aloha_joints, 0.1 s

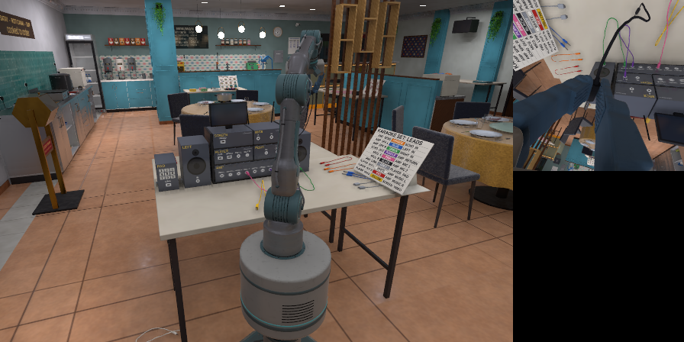R joints 31 7 63 1 86 -17, 488 -267 1334, 37 -21 -91, 26 96 -11, 10. Torso joints 65. Base. Camera -931 313 1511, 91 -20 -36, -22 -98 -1
[0.532, 0.114, 1.091, 0.010, 1.495, -0.293, 0.11, 0.065, 0.000, 0.000, 0.000]

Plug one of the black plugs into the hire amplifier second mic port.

[0.506, 0.091, 1.042, 0.003, 1.549, -0.345, 0.00, 0.065, 0.000, 0.000, 0.000]
